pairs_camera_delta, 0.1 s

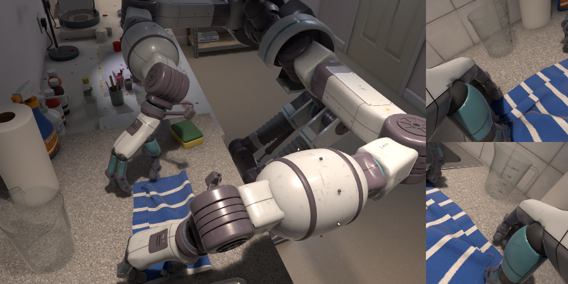R -186 94 916, 3 84 55, -81 34 -48, 52, tips 22 22 153, 30 95 155, 6 94 155. L -108 249 724, -2 63 77, 99 -7 8, 52, tips 22 -21 153, 30 -94 154, 6 -94 155. Camera 832, 1 -78 -63

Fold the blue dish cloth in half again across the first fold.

R: position x=-4 y=+0 z=-1 rotation rx=-0.1 ry=+0.1 rz=+0.1 grip=+1 thumb thumb_x=+0 thumb_y=+0 thumb_z=+0 index index_x=+0 index_y=+0 index_z=+0 middle middle_x=+0 middle_y=+0 middle_z=+0 | L: position x=-5 y=+0 z=-1 rotation rx=-0.1 ry=+0.0 rz=+0.0 grip=+1 thumb thumb_x=+0 thumb_y=+1 thumb_z=+0 index index_x=+1 index_y=+0 index_z=+0 middle middle_x=+0 middle_y=-1 middle_z=+0
